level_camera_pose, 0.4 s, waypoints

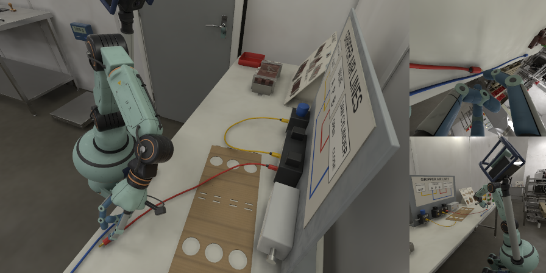R -243 576 264, -48 74 -46, -53 -67 -53, 31, tips 0 28 102, 18 10 147, -18 10 147. Base. Camera 618, 1 67 74, 100 -1 0
R439644316452574454447433447031t500500500i500500500m500500500 B500500500

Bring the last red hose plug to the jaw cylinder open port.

R438652315450574455446433449031i500500501
